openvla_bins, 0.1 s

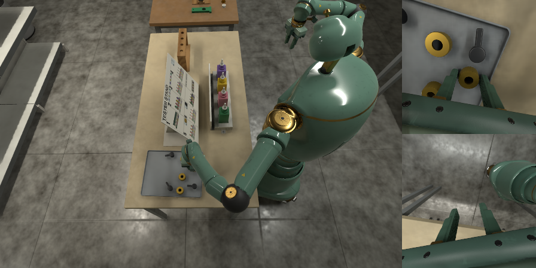R 489 -499 1188, 3 46 89, 40 81 -43, 40. L -33 171 1093, 3 45 89, 100 -1 -3, 42. Base. Camera 1071, -3 -45 -89

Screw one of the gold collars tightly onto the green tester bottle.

128 128 128 128 128 128 92 128 128 128 128 128 128 86 128 128 128
